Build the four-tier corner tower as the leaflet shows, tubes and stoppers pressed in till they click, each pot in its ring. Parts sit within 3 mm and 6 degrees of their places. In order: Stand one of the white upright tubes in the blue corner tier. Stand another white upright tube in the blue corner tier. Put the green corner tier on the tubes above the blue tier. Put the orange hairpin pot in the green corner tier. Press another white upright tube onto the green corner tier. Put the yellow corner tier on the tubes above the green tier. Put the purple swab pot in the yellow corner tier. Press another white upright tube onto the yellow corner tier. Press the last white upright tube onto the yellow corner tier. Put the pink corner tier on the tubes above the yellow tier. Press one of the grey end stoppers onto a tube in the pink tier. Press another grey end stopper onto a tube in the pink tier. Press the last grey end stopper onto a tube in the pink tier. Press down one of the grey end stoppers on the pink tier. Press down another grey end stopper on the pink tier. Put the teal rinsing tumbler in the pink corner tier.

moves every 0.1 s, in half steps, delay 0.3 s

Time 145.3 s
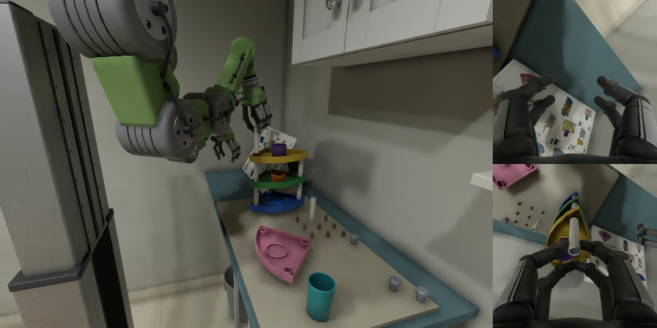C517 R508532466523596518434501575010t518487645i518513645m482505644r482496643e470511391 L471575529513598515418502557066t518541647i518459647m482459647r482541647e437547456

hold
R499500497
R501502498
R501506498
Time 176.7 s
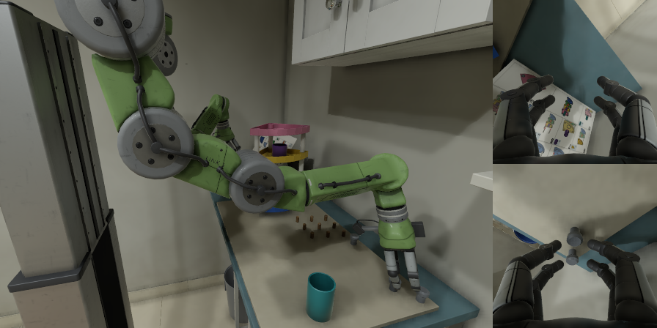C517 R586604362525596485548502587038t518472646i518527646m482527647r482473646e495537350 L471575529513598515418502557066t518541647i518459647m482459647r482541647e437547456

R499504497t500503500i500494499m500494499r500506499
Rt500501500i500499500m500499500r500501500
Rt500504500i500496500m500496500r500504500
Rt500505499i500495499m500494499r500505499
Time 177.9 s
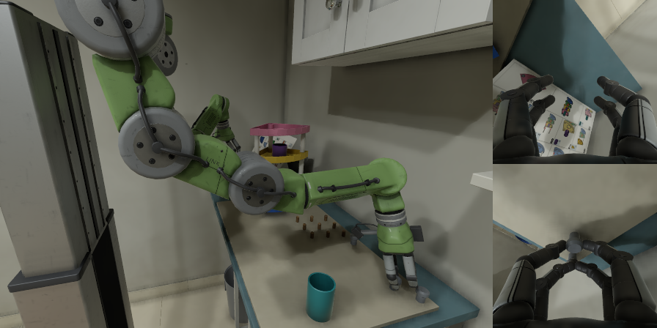C517 R586605362525596485548502588020t518482646i518518646m482506642r482494642e495537350 L471575529513598515418502557066t518541647i518459647m482459647r482541647e437547456

R456440550500486500500
R447434561500484500500
R441432572499484502500
R439434576499484502500
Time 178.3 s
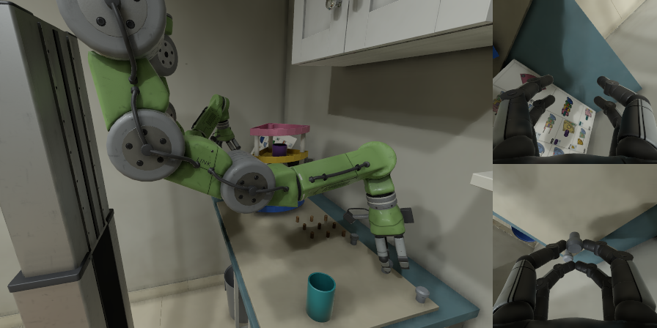C517 R580594369527596487541501591020t518482646i518518646m482506642r482494643e489537352 L471575528513598515418502557066t518541647i518459647m482459647r482541647e437547456

R438432575499482502500
R433430575499482502500e474474518
R431430576501482503500e477470521
R433430575502484501500e481470523
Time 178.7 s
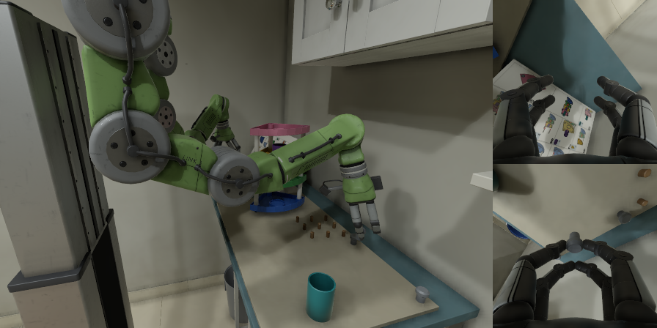C517 R570582383528595489532501595020t518482646i518518646m482506642r482494643e484535354 L471575529513598515418502557066t518541647i518459647m482459647r482541647e437547456

R437430570500484500500
R442428568499482502500
R442430568499482502500
R442430570499484502500
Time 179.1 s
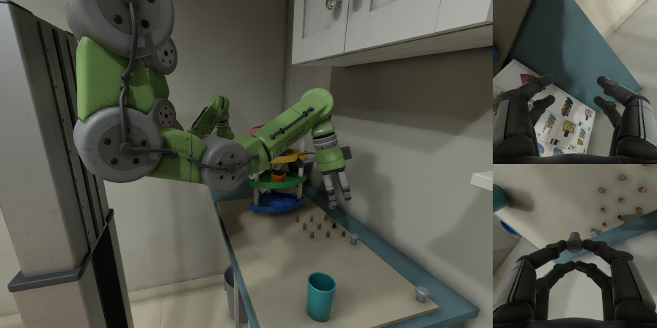C517 R555565401530595493518501598020t518482646i518518646m482506642r482494643e478529359 L471575529513598515418502557066t518541647i518459647m482459647r482541647e436547456

R442428570501484503500
R442424570501482503500
R442422568500482500500
R443422566500482500500
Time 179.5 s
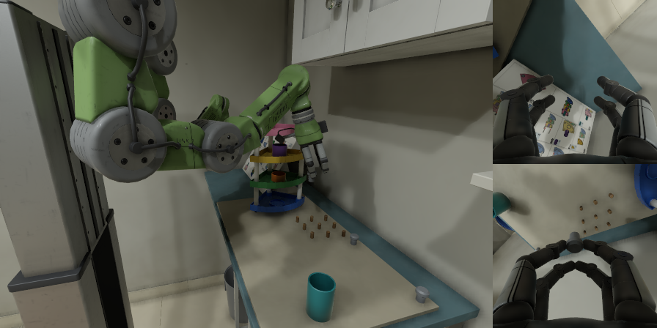C517 R544551416529596497506502600020t518482646i518518646m482506642r482494643e476521365 L471575529513598515418502557066t518541647i518459647m482459647r482541647e437547456

R445428567500484500500
R445432571502484501500
R442436574502482501500
R439440577502482501500
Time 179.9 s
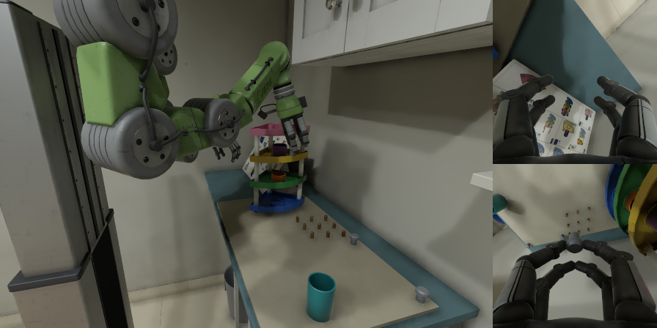C517 R534537429530596500495502600020t518482646i518518646m482506642r482494643e475513371 L471575529513598515418502557066t518541647i518459647m482459647r482541647e437547456

R435444580500482500500
R431448581500482500500e481440551
R436462572502484501500e480448542
R447482561502488501500
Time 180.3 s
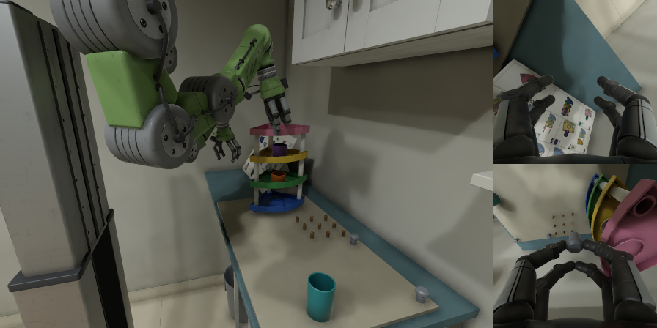C517 R520523448529596504481502598020t518482646i518518646m482506642r482494643e472500384 L471575529513598515418502557066t518541647i518459647m482459647r482541647e436547456

R463502542
R478516524
R492520510
R499514502
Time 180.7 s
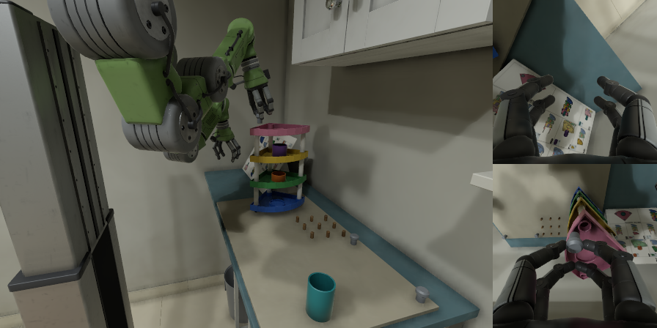C517 R510518462529596505473503596020t518482646i518518646m482506642r482494643e469492392 L471575529513598515418502557066t518541647i518459647m482459647r482541647e436547455

R499506497502498501500
hold
hold
hold
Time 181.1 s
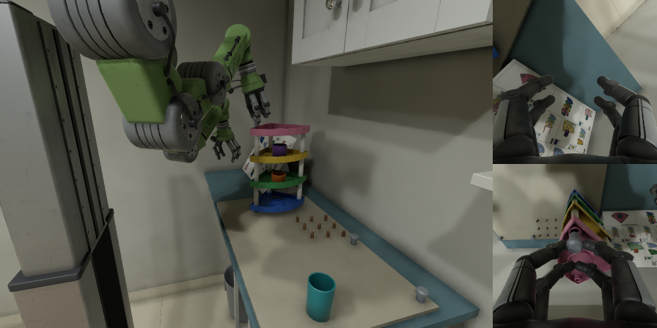C517 R509522464528596506473502596020t518482646i518518646m482506642r482494643e469494393 L471575529513598515418502557066t518541647i518459647m482459647r482541647e436547455

R500500496
R500502496
R500504496
R499504497
R499504497
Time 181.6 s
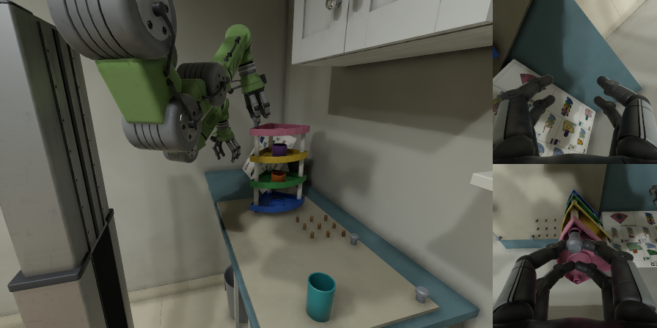C517 R509522464528596507472502596020t518482646i518518646m482506642r482494643e469495393 L471575529513598515418502557066t518541647i518459647m482459647r482541647e436547456

hold
R497504497
R497506497
R499508497
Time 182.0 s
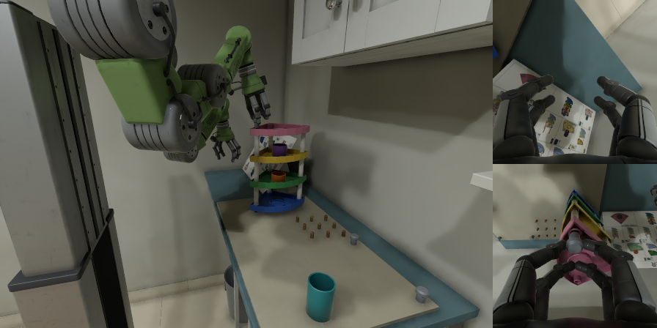C517 R509523464528596507472501596020t518482646i518518646m482506642r482494643e469496393 L471575529513598515418502557066t518541647i518459647m482459647r482541647e436547456

R499506497
R500506496
R500506496
R500504496
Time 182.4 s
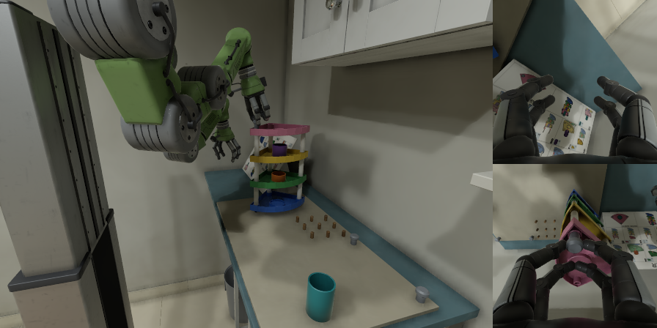C517 R509524464528596507472501596020t518482646i518518646m482506642r482494643e469497393 L471575529513598515418502557066t518541647i518459647m482459647r482541647e436547456

hold
hold
Rt500509497i500486496
R497500497t500503499i500495499m500499500r500501500
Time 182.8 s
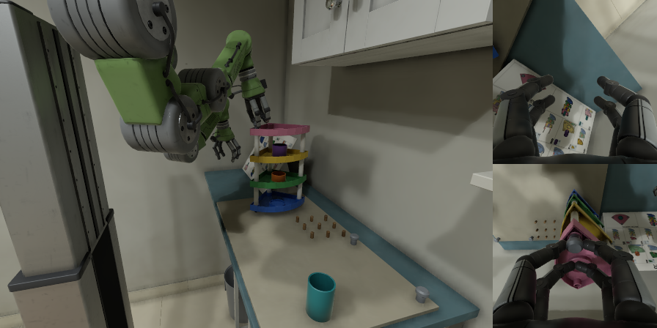C517 R509526464528596507472502596020t518482646i518518646m482506642r482494643e469498393 L471575529513598515418502557066t518541647i518459647m482459647r482541647e436547456

Rt500499500i500501500m500501500r500499500
R499500497t500499500m500501500r500499500
Rt500498500i500502500m500502500r500498500
Rt500498500i500502500m500503500r500497500
Rt500495500i500505500m500507501r500493501
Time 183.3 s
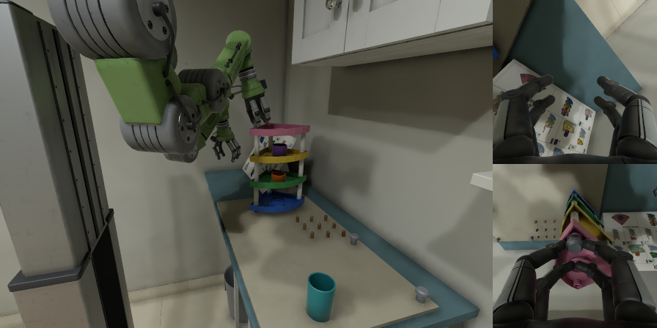C517 R509526464528596507472502596023t518481646i518520647m482507643r482493643e469498393 L471575529513598515418502557066t518541647i518459647m482459647r482541647e436547456

Rt500495500i500505500m500513502r500487502
Rt500497500i500503500m500513503r500487503
R497494497m500510502r500490502
R497490497m500506502
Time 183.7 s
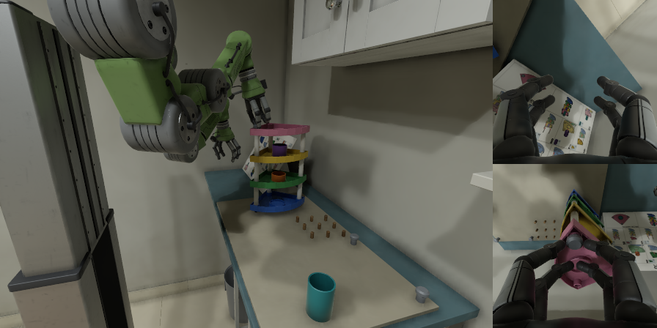C517 R509526464528596507472502596030t518477647i518523647m482512643r482488644e469498393 L471575529513598515418502557066t518541647i518459647m482459647r482541647e436547456

R499486497r500497501
R499486497m500502501
R499486497
R498488495t500502500i500498500m500498500r500502500
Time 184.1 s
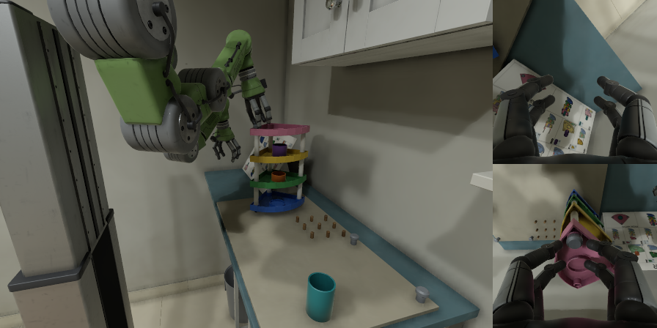C517 R509525464528596507472501596034t518475647i518525647m482524646r482476646e469497393 L471575529513598515418502557066t518541647i518459647m482459647r482541647e436547456

R498488495t500505500i500495500m500495500r500505500
R498492495r500505500
R498494495t500505500i500495500m500495500r500505500
Rt500507498i500490497m500490497r500510497
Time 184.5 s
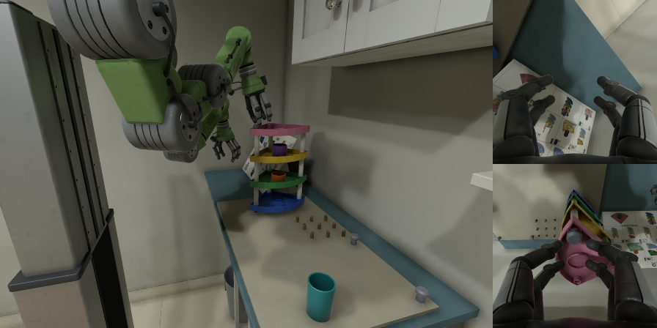C517 R509522464528596507472501596032t518476647i518524647m482524647r482476647e469495393 L471575529513598515418502557066t518541647i518459647m482459647r482541647e436547456

Rt500501500i500499500m500499500r500501500
R499498497t500505499i500492498m500493498r500508498
Rt500514495i500480492m500481492r500520492
Rt500502501i500498501m500498501r500502501
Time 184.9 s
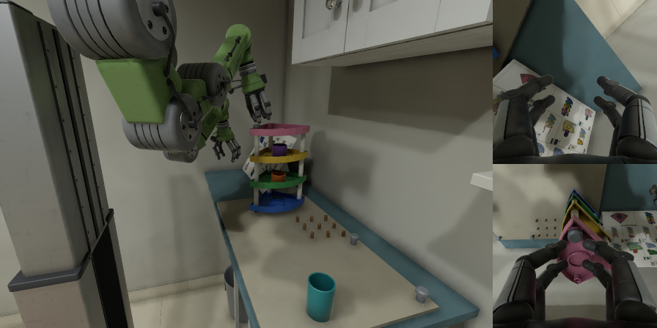C517 R509522464528596507472501596020t518482646i518518646m482518646r482482646e469495393 L471575529513598515418502557066t518541647i518459647m482459647r482541647e436547456

Rt500500502i500501503m500501503r500499503
Rt500498502m500504503r500495503
Rt500512494i500483492m500484492r500517492
Rt500501500i500499500m500499500r500501500
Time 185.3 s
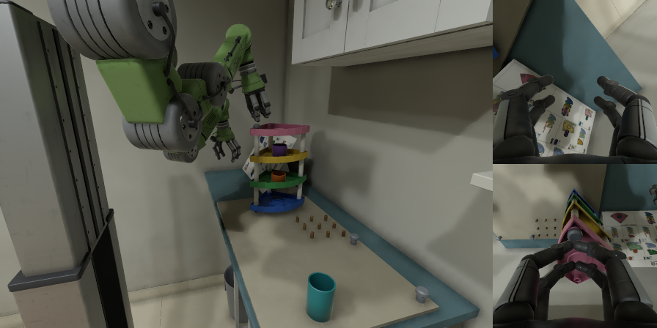C517 R509522464528596507472502596000t518491644i518505642m482507643r482494643e469495393 L471575529513598515418502557066t518541647i518459647m482459647r482541647e436547456

Rt500504499i500493497m500493498r500507498
Rt500512495i500482491m500482491r500518491
Rt500498501i500501501m500501501r500499501
Rt500498502i500503502m500502502r500498502
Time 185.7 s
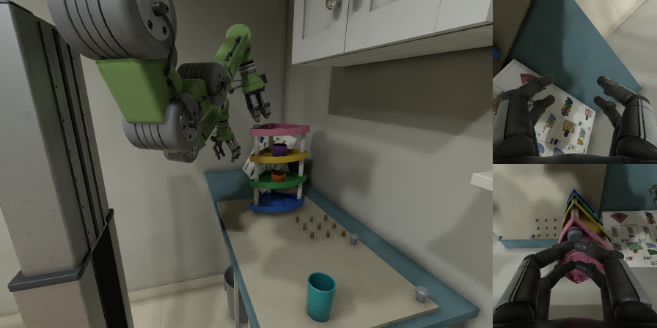C517 R509522464528596507472502596000t518492645i518506645m482507645r482493645e469495393 L471575529513598515418502557066t518541647i518459647m482459647r482541647e436547456

R499502497t500501502i500500502m500499502r500501502
R499504497t500503501i500498501m500497501r500503501
R500504496t500505500m500496500
R500502496t500509496i500489495m500488494r500512494
R499502497t500520489i500472484m500472483r500529483
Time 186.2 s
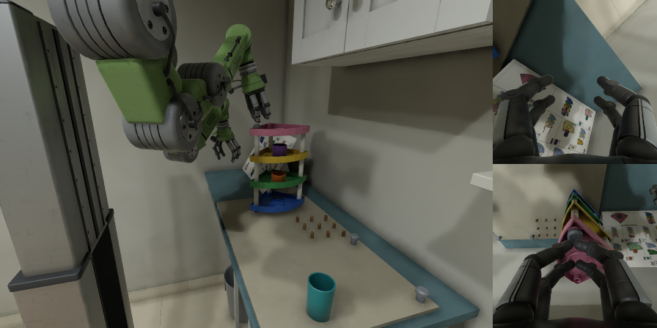C517 R509522464528596507472501596000t518491647i518507646m482508646r482493647e469495393 L471575529513598515418502557066t518541647i518459647m482459647r482541647e436547456

R499504497t500530479i500459468m500459468r500542467
R499504497t500533476i500455462m500456463r500545462
R499504497t500528481i500461470m500460470r500539469
R499506497t500526483i500462473m500462473r500538472
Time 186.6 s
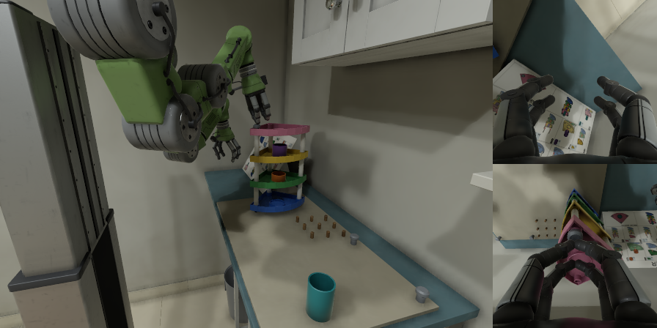C517 R509523464528596507472502596000t518495646i518505646m482505646r482495646e469496393 L471575529513598515418502557066t518541647i518459647m482459647r482541647e436547456

R501506498t501529480i500459468m500459468r500541467
R501508498t501532477i500456463m500456463r500544462
R501510498
hold
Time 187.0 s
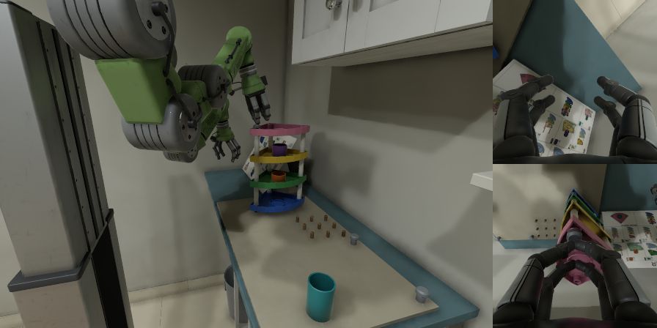C517 R509523465528596507472501596000t518496646i518505646m482505646r482496646e469496393 L471575528513598515418502557066t518541647i518459647m482459647r482541647e436547456

R500512496
R499512497
R499498497500500500500t500531477
R497496497
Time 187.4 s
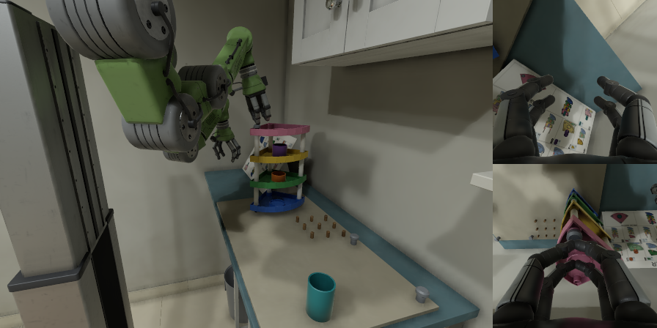C517 R509523465528596507472501596000t518496646i518505646m482505646r482496646e469496394 L471575528513598515418502557066t518541647i518459647m482459647r482541647e437547456

hold
hold
hold
hold
